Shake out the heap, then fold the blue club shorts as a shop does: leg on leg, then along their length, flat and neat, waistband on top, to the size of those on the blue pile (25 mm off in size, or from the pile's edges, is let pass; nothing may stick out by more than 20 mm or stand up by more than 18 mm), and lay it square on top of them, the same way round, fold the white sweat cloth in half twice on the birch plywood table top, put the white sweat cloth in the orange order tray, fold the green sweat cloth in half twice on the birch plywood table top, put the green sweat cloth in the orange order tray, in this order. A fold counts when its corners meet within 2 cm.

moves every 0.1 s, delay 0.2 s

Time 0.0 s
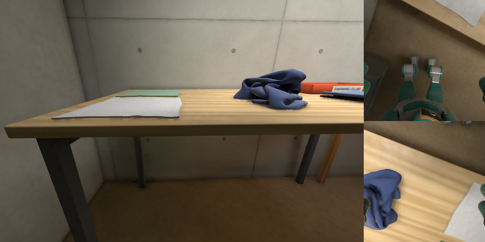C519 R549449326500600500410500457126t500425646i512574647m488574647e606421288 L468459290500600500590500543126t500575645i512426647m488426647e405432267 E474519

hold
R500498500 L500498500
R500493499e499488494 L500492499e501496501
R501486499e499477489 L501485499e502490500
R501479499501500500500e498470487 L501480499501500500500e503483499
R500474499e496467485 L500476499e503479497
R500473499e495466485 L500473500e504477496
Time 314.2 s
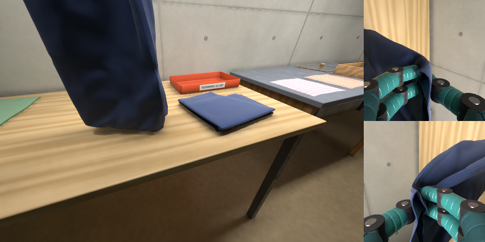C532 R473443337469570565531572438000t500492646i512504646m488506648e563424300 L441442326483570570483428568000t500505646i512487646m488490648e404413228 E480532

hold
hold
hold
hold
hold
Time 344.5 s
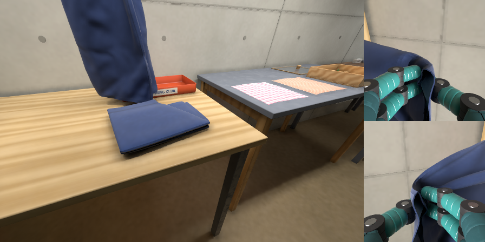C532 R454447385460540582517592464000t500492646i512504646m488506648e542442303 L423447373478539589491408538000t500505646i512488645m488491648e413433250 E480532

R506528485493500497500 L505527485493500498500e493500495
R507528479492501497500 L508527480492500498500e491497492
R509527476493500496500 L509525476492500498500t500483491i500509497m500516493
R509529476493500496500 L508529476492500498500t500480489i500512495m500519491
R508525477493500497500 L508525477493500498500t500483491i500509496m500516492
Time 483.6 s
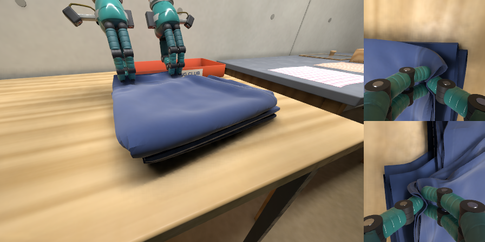C533 R496520346518593469546464419000t500490645i512505647m488505647e547460322 L469520331517593469458536584000t500511645i512499645m488498645e428464281 E480532

Rt500530481i500477486 Lt500471482i500519489m500521488
Rt500518489i500489492m500488492 Lt500483490i500507495m500508494
Rt500492499i500513499m500513499 Lt500507499i500483502m500484501
Rt500474501i500527500m500526500 Lt500525500i500469502m500469501
Rt500469501i500528501m500527500 Lt500529501i500470502m500470501
Ri500524500m500524500 Li500475500m500476500
Rt500491500i500512500m500512500 Lt500509500i500487500m500488500
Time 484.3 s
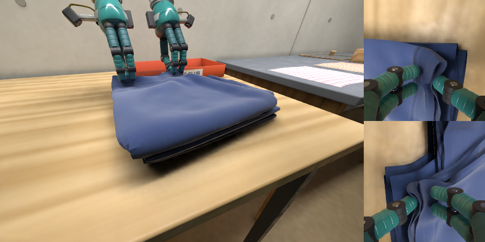C533 R496520346518593469546464419038t500470646i512526647m488525647e547460322 L468520331516593468458536584039t500530645i512475647m488474647e428464281 E480532

Rt500499500i500505500 Lt500502500i500494500m500495500
Ri500501500 Lm500499500
Lt500499500
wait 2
R499498502501500501500 L499497502501500501500
R498497504502500502500 L498495505502499502500
R497496505502500502500 L497495506502499502500
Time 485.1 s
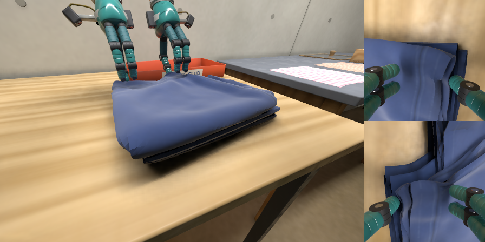C533 R496520346518593469546464419058t500462646i512537647m488537647e547460322 L469520331516594469458535584058t500538645i512463647m488463646e428463281 E480532

R497496505503500501500 L497496505502500501500
R497496506503500501500 L497496505503500501500
R498496505502500502500 L497495505503500502500
hold
R500499501501500500500
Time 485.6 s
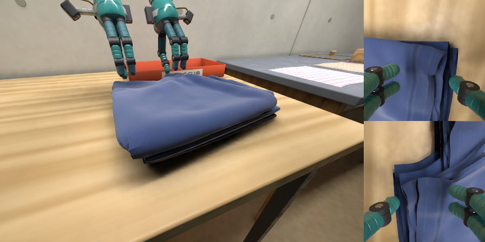C533 R495518349515595473547469417058t500462646i512537647m488537647e547458322 L467517334514595473456530585058t500538645i512463647m488463646e429461281 E480532

hold
hold
R500495499501500501500 L500495501501500500500
R500488499503500502500 L501489501503500501500e495489498
R500482499505499503500 L501483500505500502500
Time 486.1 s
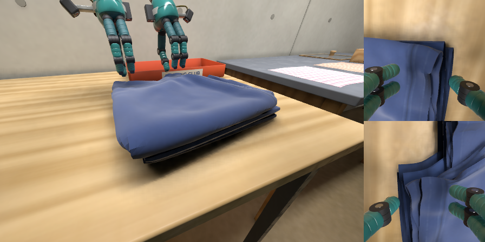C533 R494517349515596475548471417058t500462646i512537647m488537647e548458322 L467517334513596474456529585058t500538645i512463647m488463646e429461281 E480532

R501479498506499504500 L501480498506501503500
R504477498505499504500 L500478497506502503500
R507476498504499503500 L501477495505502502500
R510477497504499503500 L502477491505502502500
R514477495505499503500 L503477488505503502500
